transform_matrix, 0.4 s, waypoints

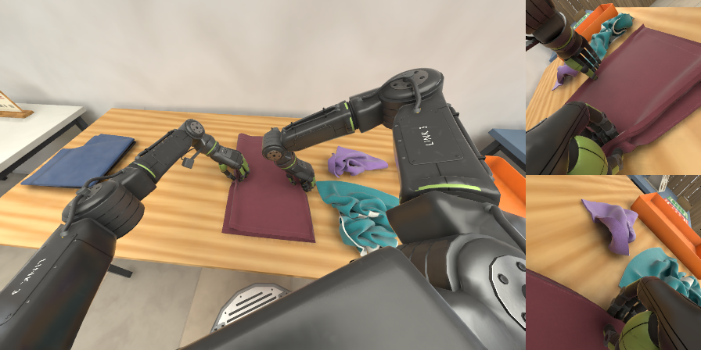R 409 -294 13, 1 4 -100, -29 -96 -4, 12, tips 16 40 119, 21 64 123, 4 69 123, -13 71 122, -27 72 109. L 516 -91 16, -2 -7 -100, 47 88 -7, 11, tips 17 -41 119, 21 -65 124, 4 -69 124, -13 -68 122, -27 -70 109. Base. Head -22 50. Camera 94 -30 529, 59 -24 -77, -38 -93 0
right matrix: 0.958 -0.288 0.007 0.409 -0.288 -0.957 0.038 -0.294 -0.004 -0.039 -0.999 0.013; gripper: 0.012; thumb: 0.016 0.040 0.119; index: 0.021 0.064 0.123; middle: 0.004 0.069 0.123; ring: -0.013 0.071 0.122; little: -0.027 0.072 0.109
left matrix: -0.881 0.473 -0.021 0.516 0.473 0.879 -0.066 -0.091 -0.012 -0.068 -0.998 0.016; gripper: 0.011; thumb: 0.017 -0.041 0.119; index: 0.021 -0.065 0.124; middle: 0.004 -0.069 0.124; ring: -0.013 -0.068 0.122; little: -0.027 -0.070 0.109
base: 0.000 0.000 0.000
head: -0.386 0.873

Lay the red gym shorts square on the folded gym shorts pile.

right matrix: 0.958 -0.288 0.007 0.410 -0.288 -0.957 0.041 -0.289 -0.005 -0.041 -0.999 0.012; gripper: 0.009; thumb: 0.016 0.041 0.121; index: 0.021 0.060 0.123; middle: 0.004 0.065 0.124; ring: -0.013 0.063 0.122; little: -0.027 0.065 0.109
left matrix: -0.885 0.465 -0.022 0.515 0.465 0.883 -0.064 -0.093 -0.011 -0.067 -0.998 0.013; gripper: 0.005; thumb: 0.017 -0.042 0.120; index: 0.021 -0.060 0.123; middle: 0.004 -0.064 0.124; ring: -0.013 -0.062 0.122; little: -0.027 -0.064 0.109
